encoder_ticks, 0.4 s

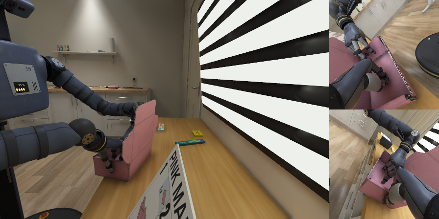R joints 49 49 -70 108 81 -44 -27, 463 -87 50, 5 15 -99, 29 94 16, 62, tips -4 22 125, 21 71 125, 4 126 115, -13 59 119, -32 73 112. L joints 42 20 -46 81 75 -84 -66, 501 47 17, 1 0 -100, 25 97 0, 0, tips 15 -43 123, 21 -48 125, 7 -47 123, -13 -51 121, -28 -53 109. Torso joints 656. Base. Camera 653 -605 376, 1 98 -22, 100 -1 2
2608,2609,1256,3278,2974,1552,1740,62,-4,22,125,21,71,125,4,126,115,-13,59,119,-32,73,112,2527,2274,1530,2965,2905,1091,1301,0,15,-43,123,21,-48,125,7,-47,123,-13,-51,121,-28,-53,109,656,0,0,2048

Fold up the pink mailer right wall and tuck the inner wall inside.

2607,2607,1257,3269,2987,1554,1727,66,11,0,126,21,66,125,4,116,120,-12,65,121,-27,82,109,2519,2269,1525,2948,2902,1100,1288,0,21,-81,101,18,-28,113,5,-39,120,-13,-51,121,-28,-53,109,655,0,0,2048
